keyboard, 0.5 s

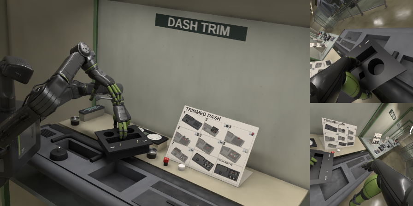R -172 503 1436, 0 100 0, 99 0 -13, 96, tips 15 -12 123, 21 106 124, 4 106 125, -13 107 122, -28 104 102. L -126 764 1698, 0 100 10, -46 -9 88, 81, tips 16 1 124, 24 -95 125, 6 -95 125, -10 -43 56, -22 -42 51. Base. Camera 887, 3 33 94, 100 -8 0

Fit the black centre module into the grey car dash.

L> d19 r1 s58 e21 l1 x15
